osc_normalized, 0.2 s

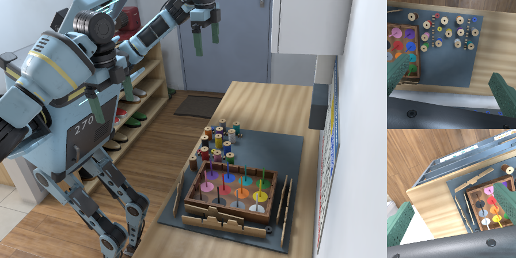R 400 -162 362, 0 0 -100, 0 100 0, 110. L 497 203 409, 0 0 -100, 0 100 0, 110. Base. Camera 955 -689 751, -44 71 -55, 88 47 -9

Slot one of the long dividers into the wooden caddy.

[0.000, 0.000, 0.000, 0.000, 0.000, 0.000, -1.00, 0.000, 0.000, 0.000, 0.000, 0.000, 0.000, -1.00, 0.091, 0.099, 0.027]
